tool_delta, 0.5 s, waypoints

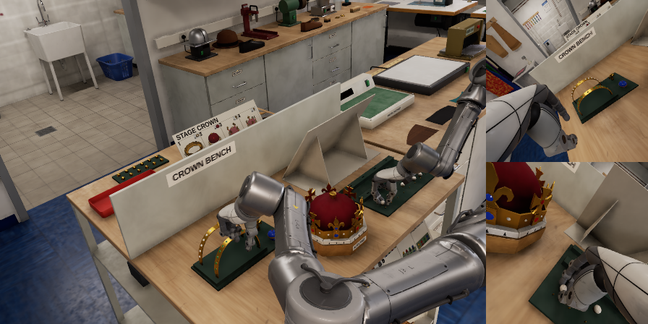R 398 912 1200, 0 100 0, -74 0 68, 8, tips 16 37 135, 26 63 135, 7 59 135, -11 44 71. L -80 696 800, 0 100 0, 67 0 -74, 16, tips 15 -28 134, 17 -73 135, 7 -47 80, -11 -44 71. Base. Camera 1797, -6 50 86, 99 11 0

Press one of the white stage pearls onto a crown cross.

R500500500500500500492t502517495i499490497m499496497r500500494 L500500500500500500499t500500500i500500500m500500499r500500499
